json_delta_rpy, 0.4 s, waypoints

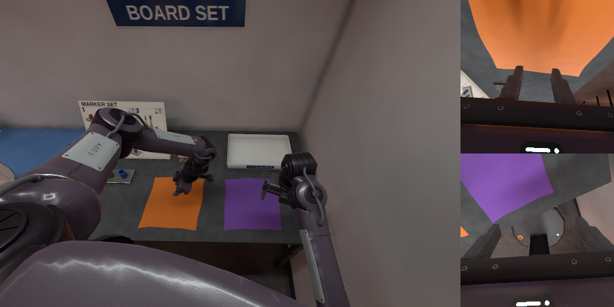R 443 -27 1041, 0 0 -100, 0 -100 0, 110. L 413 392 898, -20 50 -84, -93 -36 0, 40. Base. Camera 126 30 1650, 58 23 -79, 37 -93 0

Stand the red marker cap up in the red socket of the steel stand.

{"right": {"position": {"x": -0.6, "y": -0.2, "z": -0.2}}, "left": {"position": {"x": -0.6, "y": -0.6, "z": 0.8}}, "base": {"forward": 88.4, "left": 36.2, "turn_left": -1.4}}
